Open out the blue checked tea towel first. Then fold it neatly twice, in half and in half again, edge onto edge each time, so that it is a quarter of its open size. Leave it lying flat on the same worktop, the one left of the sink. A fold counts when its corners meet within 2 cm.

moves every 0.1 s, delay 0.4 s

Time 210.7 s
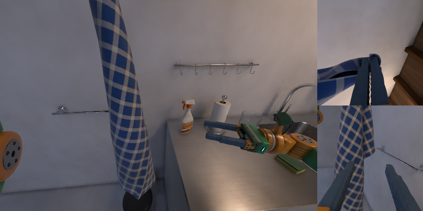C528 R541559312404497529529500596054e600560244 L473458310524450583486413452002e439535266 E495528

hold
R498508499 L498510498494500502500
R498516499 L498520499487500505500
R497521498 L498527500483499507500
R497524498500500499500 L498531500480499508500
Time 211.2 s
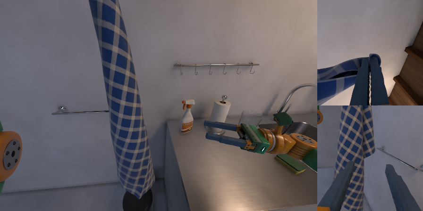C528 R541559312404497529529500596054e600560244 L473458310524450583486413452002e439535266 E495528

R497527498 L498534500478499509500
R498529498 L499536500477500510500
R497530498 L499537500476500511500
R497531499499500498500 L498538500476500511500
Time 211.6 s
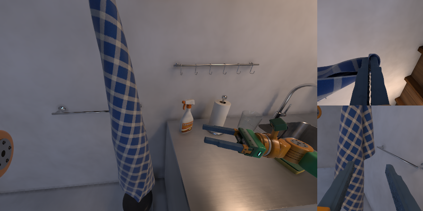C528 R540565312404497529529500596054e600561245 L473465311526464589492407465002e437533264 E495528

R497530499 L498538500476500510500
R497529499 L499537500477500510500
R497528499 L499534500478501510500e506488490
R497525499 L498531499480501509500e503488489
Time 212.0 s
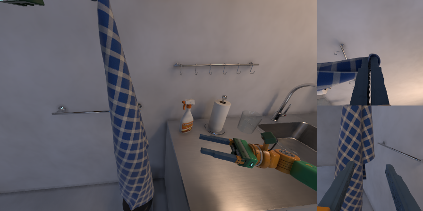C528 R540577312404498528528500596054e599562247 L473480312528498596506400496002e438528261 E495528

R497521498 L497526498483501506500e504491491
R497517498 L498521498487501505500e506493494
R498510498 L498512498492500503500e505496497
L498504498e502498499
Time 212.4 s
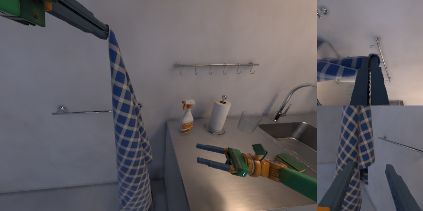C528 R539590312404499528528500596054e598565251 L473496312527534590521407529002e441524258 E495528

R500500499 L499501498500500500500
R499500499500500499500
hold
hold
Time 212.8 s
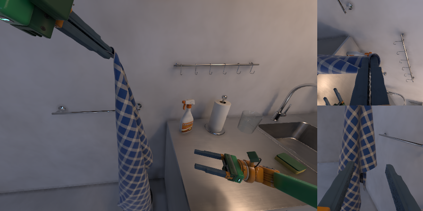C528 R538597312404500528528500596054e596567254 L473504313524553581528416546002e442520255 E495528

hold
hold
hold
hold
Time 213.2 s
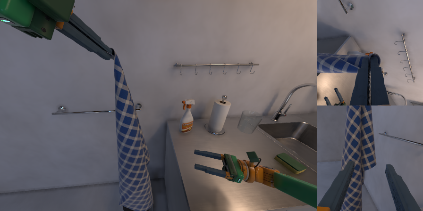C528 R538597312404500528528500596054e596567254 L473505313524553581528416546002e442521255 E495528

hold
hold
hold
hold
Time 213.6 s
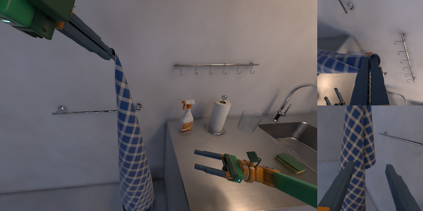C528 R538597312404500528528500596054e596567254 L473505313524553581528416546002e442521255 E495528

hold
hold
hold
hold
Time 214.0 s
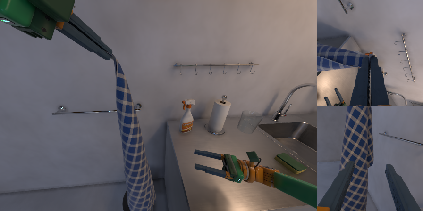C528 R538597312404500528528500596054e596567254 L473505313524553581528416546002e442521255 E495528

hold
hold
hold
hold
